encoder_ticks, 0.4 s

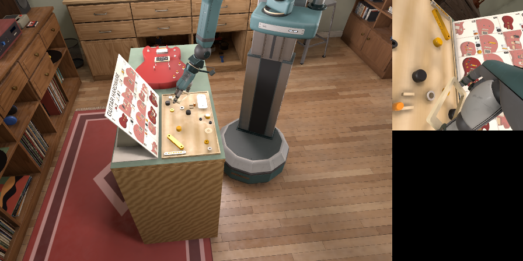R joints 35 58 110 -28 -28, 501 -313 935, -7 -30 -95, 97 -23 0, 60, tips 15 -5 124, 15 97 126, 6 44 68. Torso joints 844. Base. Camera 1381 177 1728, -63 -30 -72, -41 91 -2
2447,2706,3302,1724,1729,60,15,-5,124,15,97,126,6,44,68,844,0,0,2048

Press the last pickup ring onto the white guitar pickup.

2572,2681,3345,1703,1729,46,14,-1,125,15,93,127,6,44,68,844,0,0,2048
